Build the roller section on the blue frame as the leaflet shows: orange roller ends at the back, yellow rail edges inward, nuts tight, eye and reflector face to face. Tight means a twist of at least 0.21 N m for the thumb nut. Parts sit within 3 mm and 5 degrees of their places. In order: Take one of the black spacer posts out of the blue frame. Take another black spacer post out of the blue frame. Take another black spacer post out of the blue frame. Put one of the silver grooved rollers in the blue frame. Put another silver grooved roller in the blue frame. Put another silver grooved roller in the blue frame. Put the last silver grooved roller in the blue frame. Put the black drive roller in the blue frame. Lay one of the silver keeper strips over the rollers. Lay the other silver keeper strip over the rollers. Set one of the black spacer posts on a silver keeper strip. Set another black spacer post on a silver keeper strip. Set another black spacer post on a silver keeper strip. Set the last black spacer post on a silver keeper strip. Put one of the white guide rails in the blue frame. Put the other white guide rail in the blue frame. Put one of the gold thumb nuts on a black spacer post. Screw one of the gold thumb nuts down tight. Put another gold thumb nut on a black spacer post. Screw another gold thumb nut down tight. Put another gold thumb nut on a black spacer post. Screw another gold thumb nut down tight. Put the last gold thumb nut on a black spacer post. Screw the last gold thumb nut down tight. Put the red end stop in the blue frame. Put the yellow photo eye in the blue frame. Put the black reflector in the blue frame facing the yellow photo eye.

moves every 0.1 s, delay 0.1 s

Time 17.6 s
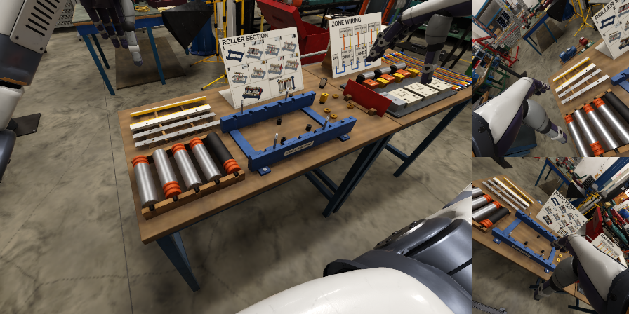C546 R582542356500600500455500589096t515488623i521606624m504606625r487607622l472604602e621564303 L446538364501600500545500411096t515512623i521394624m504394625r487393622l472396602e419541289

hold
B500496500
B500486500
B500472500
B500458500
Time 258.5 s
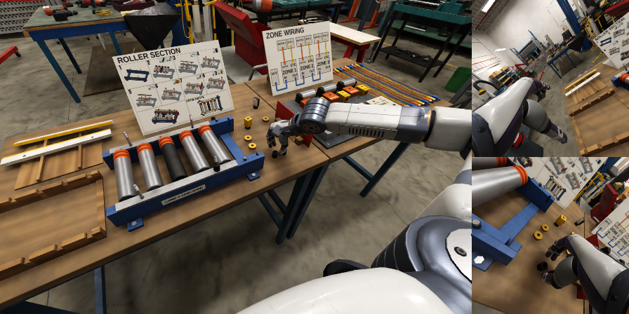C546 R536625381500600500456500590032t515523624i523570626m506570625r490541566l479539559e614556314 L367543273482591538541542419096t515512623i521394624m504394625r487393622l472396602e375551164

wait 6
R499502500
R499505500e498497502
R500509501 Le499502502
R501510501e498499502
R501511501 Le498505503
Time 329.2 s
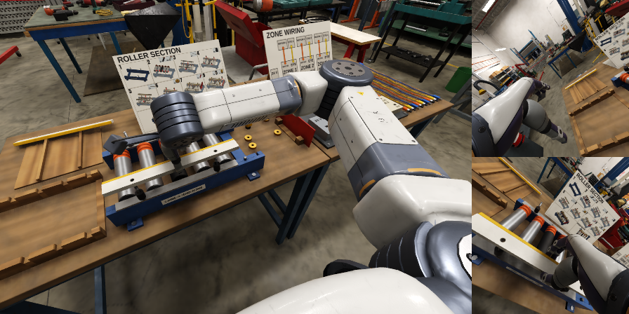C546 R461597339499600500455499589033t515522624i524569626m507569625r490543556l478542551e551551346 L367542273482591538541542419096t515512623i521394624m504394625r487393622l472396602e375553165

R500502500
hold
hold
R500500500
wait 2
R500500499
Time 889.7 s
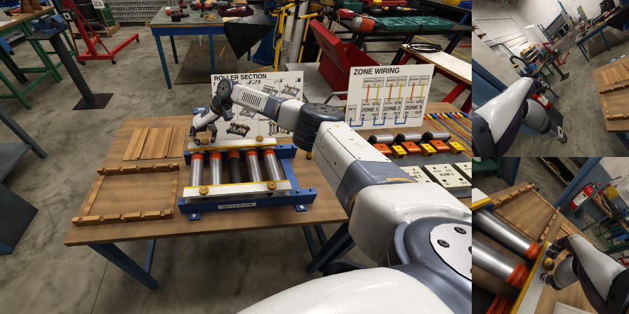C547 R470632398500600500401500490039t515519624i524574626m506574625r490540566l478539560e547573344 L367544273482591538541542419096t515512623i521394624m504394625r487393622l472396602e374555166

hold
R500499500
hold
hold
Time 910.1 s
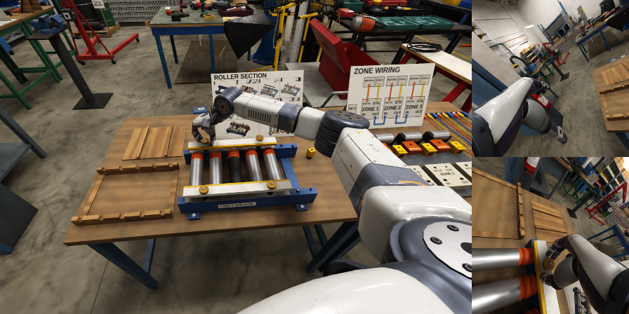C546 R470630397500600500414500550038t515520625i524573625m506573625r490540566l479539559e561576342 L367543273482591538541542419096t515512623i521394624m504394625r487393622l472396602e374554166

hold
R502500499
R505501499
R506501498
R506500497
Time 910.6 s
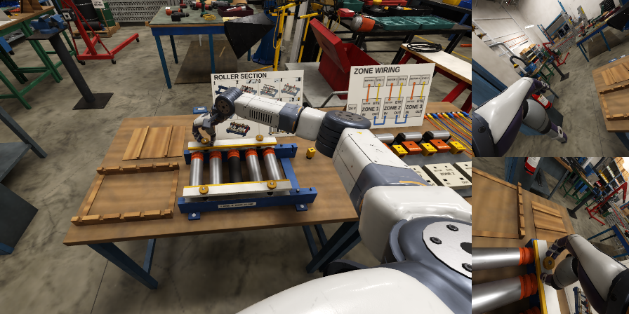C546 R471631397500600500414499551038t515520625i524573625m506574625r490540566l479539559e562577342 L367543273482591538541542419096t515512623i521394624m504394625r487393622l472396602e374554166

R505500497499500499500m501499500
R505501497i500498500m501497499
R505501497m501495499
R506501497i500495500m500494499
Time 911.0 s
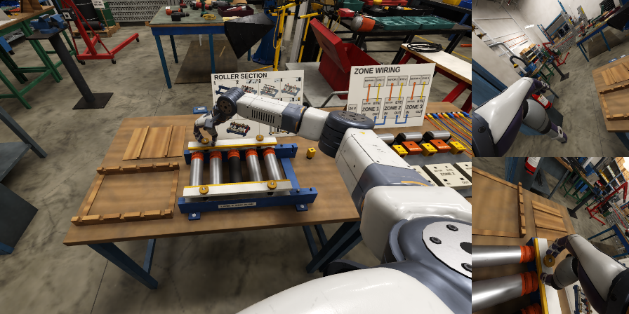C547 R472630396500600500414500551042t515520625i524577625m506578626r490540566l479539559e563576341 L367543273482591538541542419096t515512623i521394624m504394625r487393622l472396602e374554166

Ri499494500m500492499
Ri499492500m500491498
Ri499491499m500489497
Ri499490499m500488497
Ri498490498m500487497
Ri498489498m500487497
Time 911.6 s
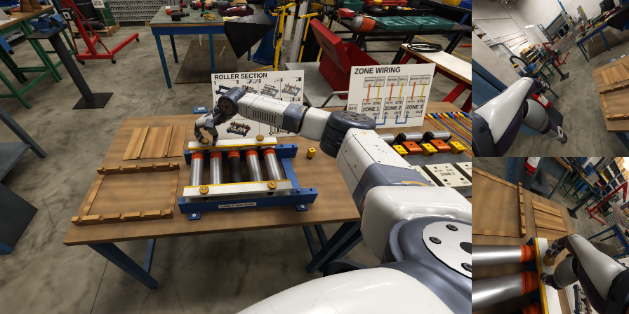C547 R473630396500600500414500551043t515520625i525578626m506579626r490540566l479539559e564576341 L367543273482591538541542419096t515512623i521394624m504394625r487393622l472396602e375554166

Rm500486497
Ri498489498m500486496
Ri498489498m500486496
Ri498488498m500485496
R506501497500503499500m500485496
R505501496500510500500i499488498m500484496
R505501495500516500500i499488497m500484495
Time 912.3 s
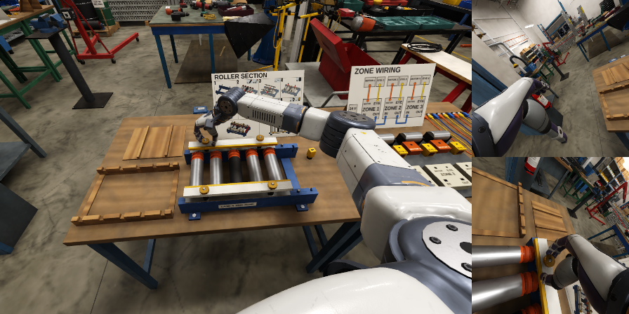C547 R473630396500600500414500551041t515520625i524576626m506577626r490540566l479539559e564576341 L367543273482591538541542419096t515512623i521394624m504394625r487393622l472396602e375554165

R506501495500519499500i499488497m500484495
R506501495499520499500
R506500495499520499500i498489498m500483494
R507500496500517499500m500482494e500498500
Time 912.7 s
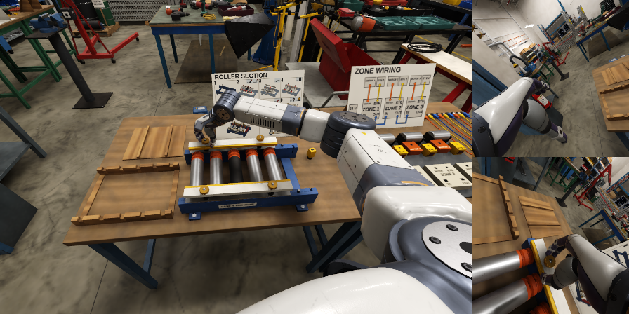C547 R472630395499600500428499569040t515520625i525573625m507577626r490540566l479539559e565577340 L367543273482591538541542419096t515512623i521394624m504394625r487393622l472396602e375554165

R508500497500510499500m499481494
Ri497490498m498480493
Rm498479493
Ri497491498
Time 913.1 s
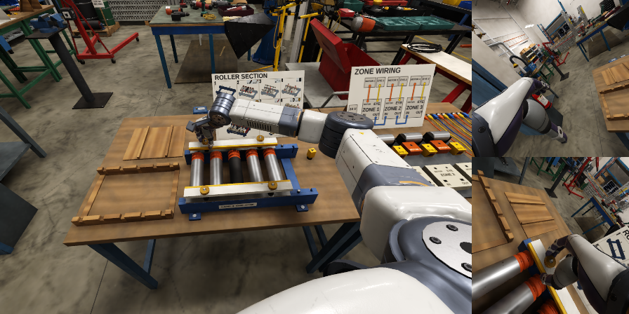C547 R472631395499600500439499579040t515520625i524573625m507577626r490540566l479539559e564577341 L367544273482591538541542419096t515512623i521394624m504394625r487393622l472396602e375554165

Rm498478493
Rm498478492
Rm498477492
hold
Ri498491499m499476492
Ri498492499m499476491
R510500496500504499500m499475491
R510500495500508499500
R510501494500512499500m500474490
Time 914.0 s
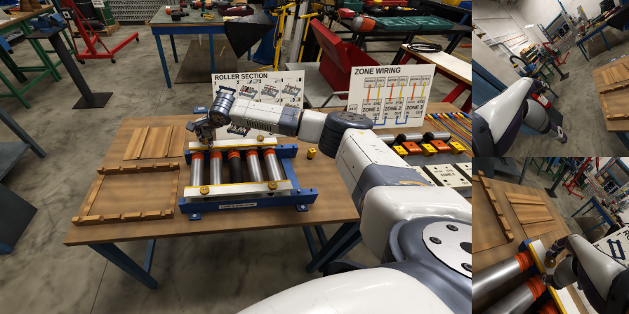C547 R471631395499600500439499579039t515520625i523573626m506577626r490540566l479539559e564577341 L367544273482591538541542419096t515512623i521394624m504394625r487393622l472396602e375554165

R509501493499515499500
R508501493499518499500m500473490
R507501493499519499500i498492498m499472489
R507501493500519499500m498471489
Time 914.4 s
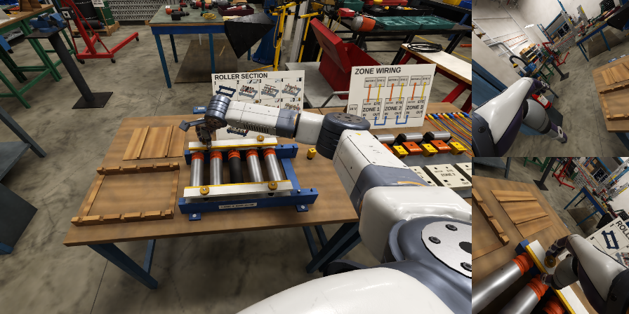C547 R471630394499600500451499587040t515520625i524573626m507578626r490540566l479539559e562578340 L367544273482591538541542419096t515512623i521394624m504394625r487393622l472396602e375554165

R507501492499518499500i498493498m498471488
R508501492499513498500m498470488
hold
Rm500469487
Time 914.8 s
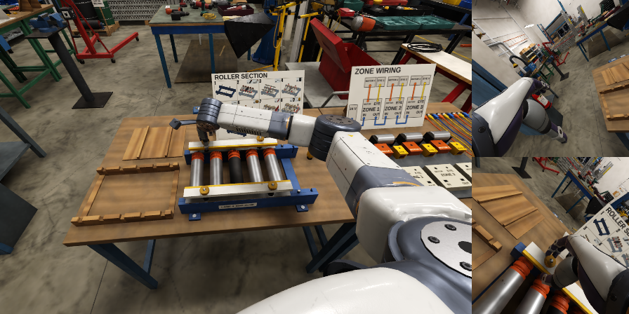C547 R471630394499600500472499596040t515520625i524574625m505577626r490540566l479539559e558579340 L367544273482591538541542419096t515512623i521394624m504394625r487393622l472396602e375554165

R507501491
Rm501470487
Ri497490498
Ri497487498m503478489
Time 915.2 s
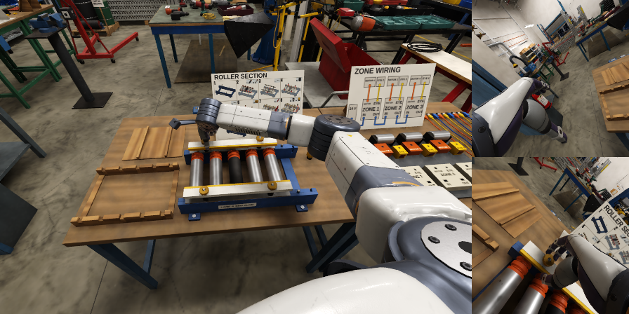C547 R472631394500600501474499597038t515520625i525578626m502569624r490540566l479539559e557579340 L367544273482591538541542419096t515512623i521394624m504394625r487393622l472396602e375554165

Ri497485498m501480490
Ri497483497m501493496
Ri498479497m501513507
Ri499476496m501522510
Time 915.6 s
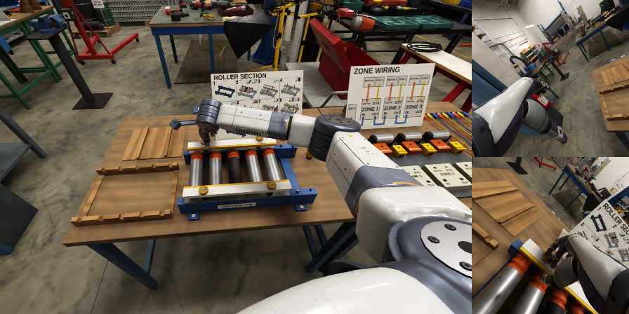C547 R472631394500600500475500597030t515520625i522583626m505548614r490540566l479539559e557579341 L367543273482591538541542419096t515512623i521394624m504394625r487393622l472396602e374554165

Rt500497500i499477496m501523510
R500500497i499476496m500529510
R500500500i499475495m500531509
R500499503499498500500i499474495m500531508
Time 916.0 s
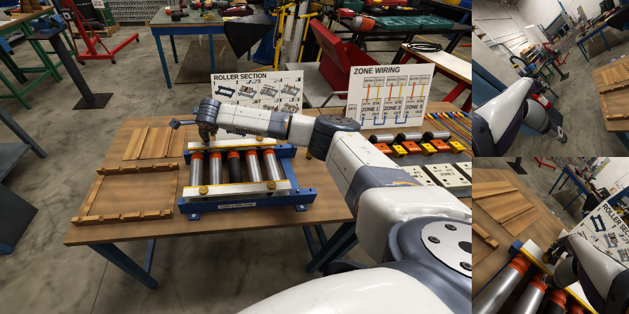C547 R471630394500600500475500597037t515518625i522583626m506559618r490540566l479539559e556579341 L367543273482591538541542419096t515512623i521394624m504394625r487393622l472396602e374554166

R501500504499498500500i500477495m500526505
R501499506499496500500i500482495m501520504
R500498504499494500500t500501500i500488497m500503500
R499498501500491500500i500502501m500492499
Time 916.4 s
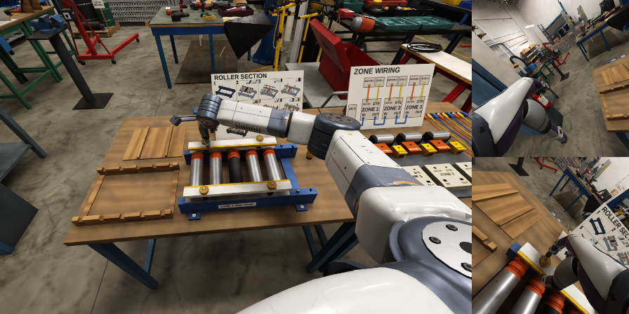C547 R471628396500600500473500596047t515518625i523569624m506590627r490540566l479539559e557578342 L367543273482591538541542419096t515512623i521394624m504394625r487393622l472396602e374554166

R498498499500489500500t500502500i501507502e504495501
R498500499500488500500m500488499
R498504502500489500500m500495500
R498507502500491500500t501510498i500497499m500497499r500500499l500500499
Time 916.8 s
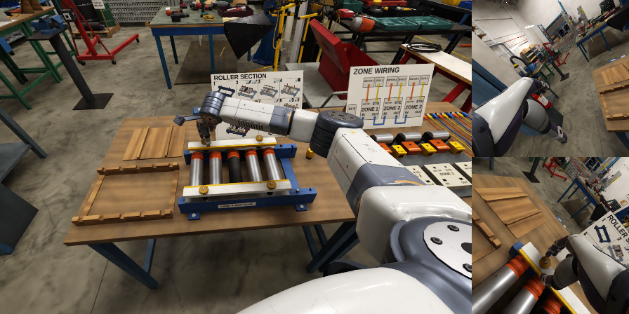C546 R471628398500600500459500591043t515519625i524572625m506583626r490540566l479539559e558577343 L367543273482591538541542419096t515512623i521394624m504394625r487393622l472396602e374554166

R499507501500493500500t500501500i500501500m500494500r501500500l501500500
R500504500
R501502500l500500501
R500501500
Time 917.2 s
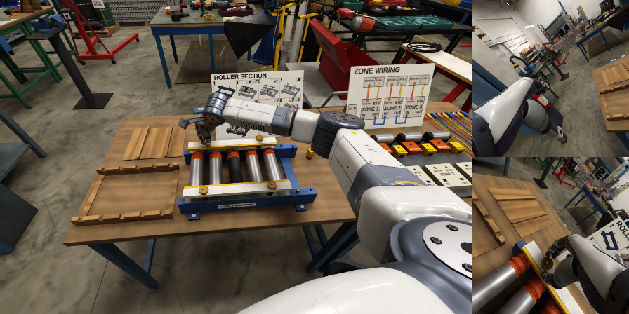C547 R470630398501600500451500587037t515522624i524573625m506576626r491540566l479539559e558577342 L367543273482591538541542419096t515512623i521394624m504394625r487393622l472396602e374554166

Rr499500500
hold
hold
hold
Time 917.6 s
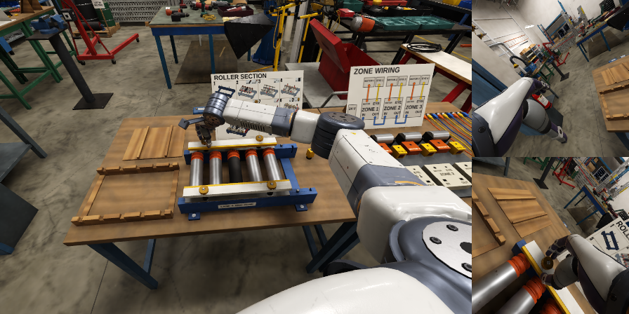C547 R470631398500600500451500587038t515520625i524574625m506574626r490540566l479539560e558577342 L367543273482591538541542419096t515512623i521394624m504394625r487393622l472396602e374554166

hold
hold
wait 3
R502500497
R503500494
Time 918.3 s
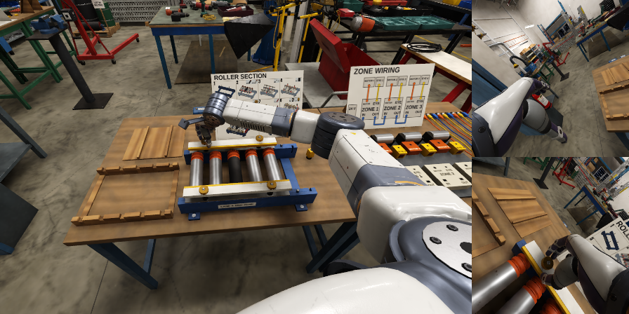C547 R470631398500600500451500587038t515520625i524574625m506574626r490540566l479539560e558577342 L367543273482591538541542419096t515512623i521394624m504394625r487393622l472396602e374554166

R505500493
R504500493500502500500
R504500493499505500500i499497500m500498499
R503501493499509500500i499494499m500496499
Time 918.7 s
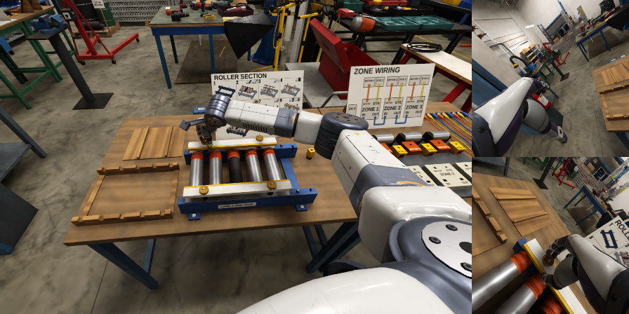C547 R472631396500600501451500587042t515520625i525578626m506577626r490540566l479539560e561578341 L367543273482591538541542419096t515512623i521394624m504394625r487393622l472396602e374554166

R501501493500514500500i499492499
R500501494500518500500i498490499m500492498
R500501495499520500500i498488499m501490498
R500501495499521499500i498487498m501489497
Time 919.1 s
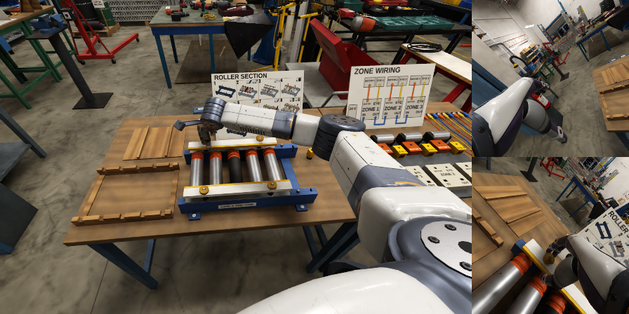C547 R471630394499600501467499594045t515520625i525580626m506580627r490540566l479539560e559579341 L367543273482591538541542419096t515512623i521394624m504394625r487393622l472396602e375554165

R500501495499520499500i497487498m500487497e483500502
R501501495500518499500i497486498m499486497
R503501495500512499500i496486497m499485496
Ri496486497m499484496
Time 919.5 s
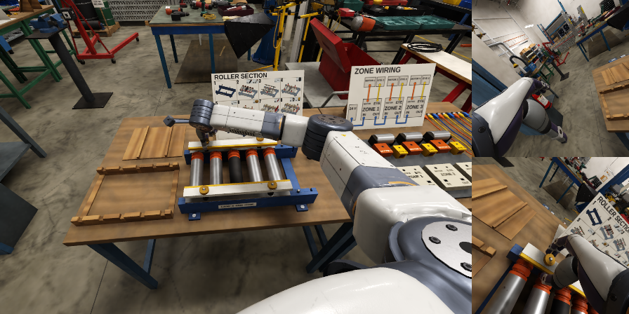C547 R470630394499600500492499600043t515520625i525577626m507580626r490540566l479539560e553579341 L367543273482591538541542419096t515512623i521394624m504394625r487393622l472396602e375554165

Ri496486497m499483495
Rm499482495
Ri497486497m499482495
R504500495i497485497m499481495
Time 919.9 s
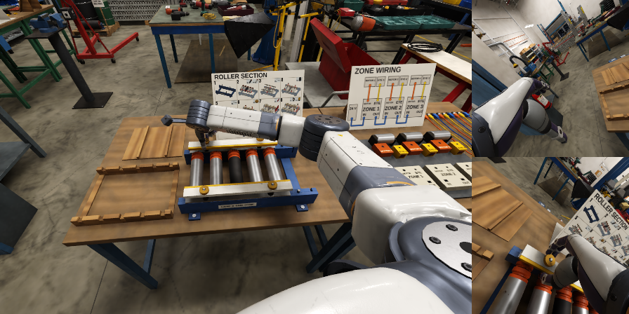C547 R470630394499600501496499600042t515520625i524576625m507578626r490540566l479539560e552579341 L367543273482591538541542419096t515512623i521394624m504394625r487393622l472396602e375554165

R504500499
R503500501i497485497m499481494
R503500502i497487497
R503500502i497489498m499485495
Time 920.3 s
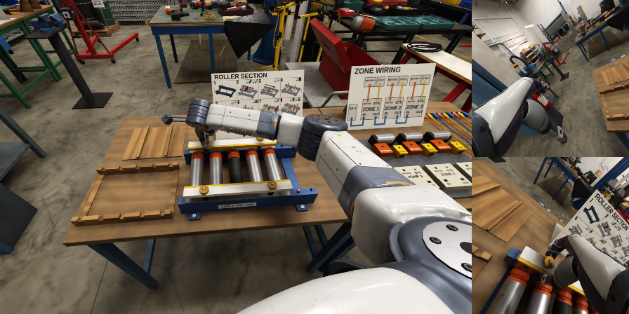C547 R470630396500600501496499600036t515520625i524570625m507572625r490540566l479539560e551579341 L367543273482591538541542419096t515512623i521394624m504394625r487393622l472396602e375554165

R504500501i497492499
R503500500i498494499m499491497
R502500498i499496499m499494498
Ri500498499m499497499
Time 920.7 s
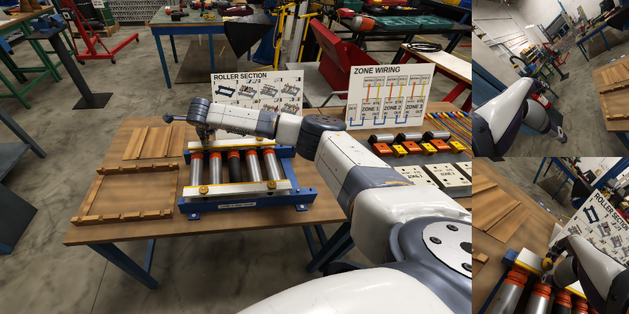C547 R470631398500600500496500600030t515520625i521567625m506564623r490540566l479539560e549579342 L367543273482591538541542419096t515512623i521394624m504394625r487393622l472396602e374554166

Ri500499499m500499499
Ri500500499m500501500
Ri501500500m500502500
Ri501501501m500503501
Ri501501501m501503501
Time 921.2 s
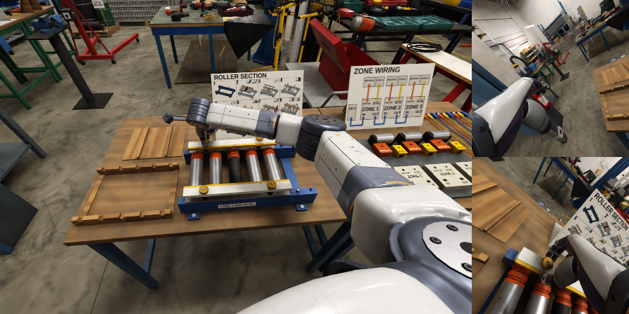C547 R470631398500600500497500600033t515520625i522570624m505567623r490540566l479539560e549579342 L367543273482591538541542419096t515512623i521394624m504394625r487393622l472396602e374554166

Ri501501500m501503501
Ri501501500m501504501
Ri501501500m500504501
R500497500i500502500
R500493500t500499500i500502500
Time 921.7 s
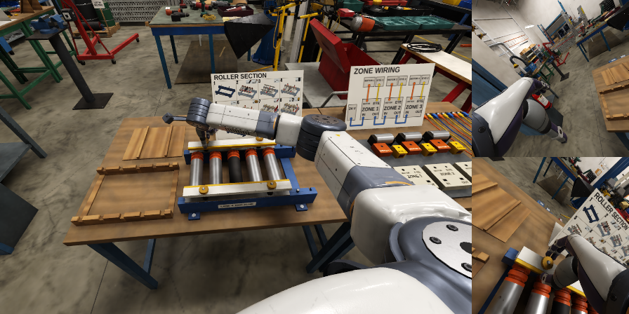C546 R470631398500600500497500600036t515520625i524571625m506571625r490540566l479539560e549579342 L367543273482591538541542419096t515512623i521394624m504394625r487393622l472396602e374554166

R501487501i500502500m500501500
R503483501
R514483502500497500500
R527488502500493500500
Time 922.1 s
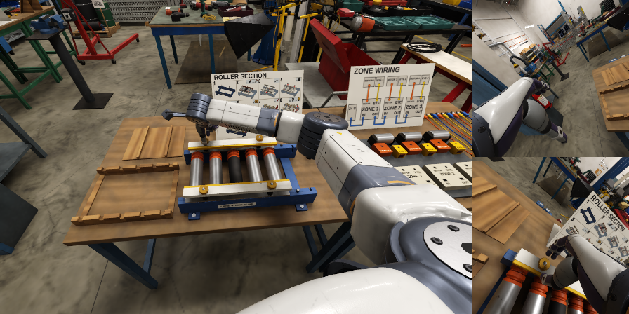C546 R471626398500600500497500600039t515520625i524574625m506574625r490540566l479539560e550577342 L367543273482591538541542419096t515512623i521394624m504394625r487393622l472396602e374554166

R540495503499490500500
R545499503499488500500e549493493
R548500504500487500500
R547500504500487501500
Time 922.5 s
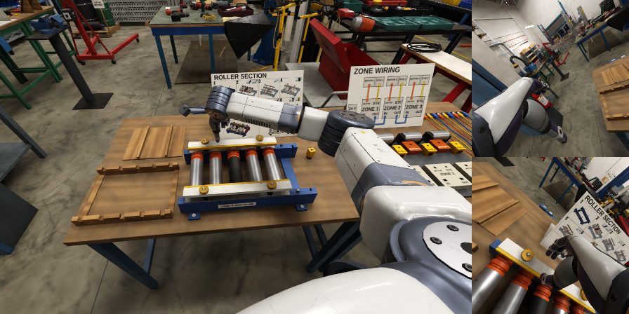C546 R484623399500600500485500599039t515520625i524574625m506574625r490540566l479539560e565575341 L367543273482591538541542419096t515512623i521394624m504394625r487393622l472396602e374554166

R547501504500488500500
R548501505500488500500
R548500505500488500500
R549501506499488500500
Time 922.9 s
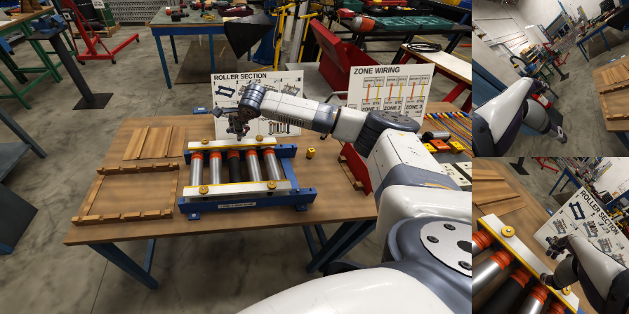C546 R503624400500600500468500595039t515520625i524574625m506574625r490540566l479539560e583573335 L367543273482591538541542419096t515512623i521394624m504394625r487393622l472396602e374554166

R542500504499489501500
R535500504500491501500
R524504502500493500500e516492491
R515510502
